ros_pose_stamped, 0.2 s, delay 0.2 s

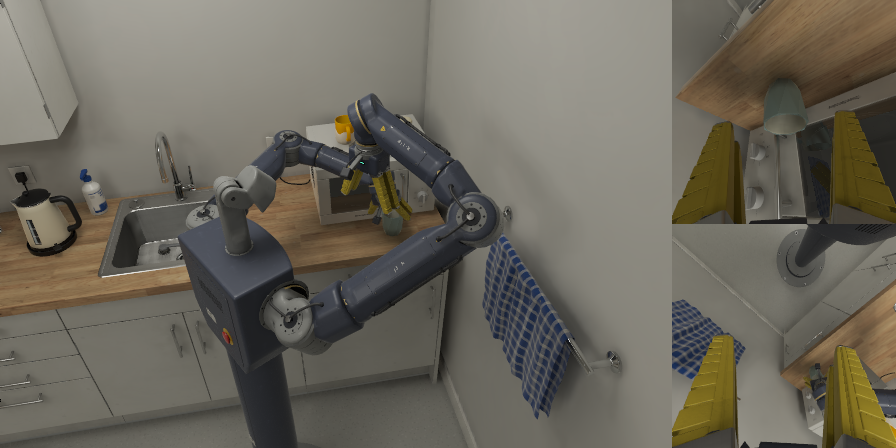R 351 -101 1403, 0 0 -100, -16 99 0, 110. L 703 196 1033, 42 27 -87, -54 84 1, 110. Camera -364 -940 2176, 46 64 -61, 79 -61 -5
right_pose: {position: {x: 0.3511, y: -0.1012, z: 1.4028}, orientation: {x: -0.078, y: 0.997, z: 0.001, w: 0.000}}
right_gripper: {position: 0.1101}
left_pose: {position: {x: 0.7026, y: 0.1965, z: 1.0326}, orientation: {x: -0.271, y: 0.927, z: 0.075, w: 0.248}}
left_gripper: {position: 0.1102}

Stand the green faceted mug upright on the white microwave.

left_pose: {position: {x: 0.7080, y: 0.1998, z: 1.0182}, orientation: {x: -0.269, y: 0.927, z: 0.073, w: 0.250}}
